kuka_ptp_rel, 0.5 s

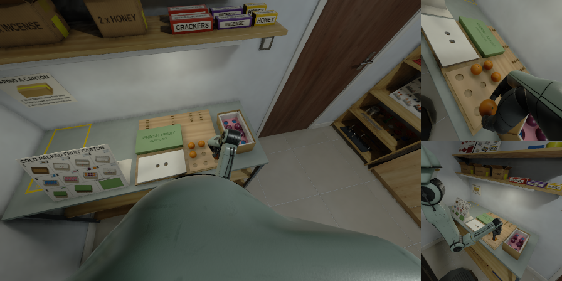R joints 27 5 115 20 -103 -46, 481 -128 118, -19 -10 -98, 88 43 -21, 26, tips 19 25 149, 20 86 150, 8 54 76, -13 52 67. Torso joints 703. Base. Head -12 57. Camera 99 -14 890, 53 -11 -84, -20 -98 0

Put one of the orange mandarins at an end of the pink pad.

PTP_REL {A1 8.08, A2 11.21, A3 -7.09, A4 7.47, A5 -7.03, A6 -9.93}
GRIP(10.4)
